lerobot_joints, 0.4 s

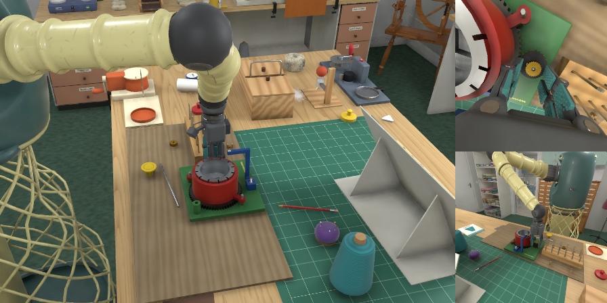R joints 108 41 40 117 -94 -50 77, 616 -205 69, -1 0 -100, 9 100 0, 41. Torso joints 845. Base. Camera 218 -1276 919, 31 75 -58, 92 -38 0
{"j1.pos": 107.7, "j2.pos": 40.6, "j3.pos": 40.0, "j4.pos": 116.8, "j5.pos": -94.4, "j6.pos": -50.1, "j7.pos": 76.6, "grip.pos": 37, "t1.pos": 844.8, "forward.pos": 0.0, "left.pos": 0.0, "turn_left.pos": 0.0}

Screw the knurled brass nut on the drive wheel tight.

{"j1.pos": 107.0, "j2.pos": 40.7, "j3.pos": 40.4, "j4.pos": 116.7, "j5.pos": -95.0, "j6.pos": -50.3, "j7.pos": 72.3, "grip.pos": 29, "t1.pos": 848.6, "forward.pos": 0.0, "left.pos": 0.0, "turn_left.pos": 0.0}
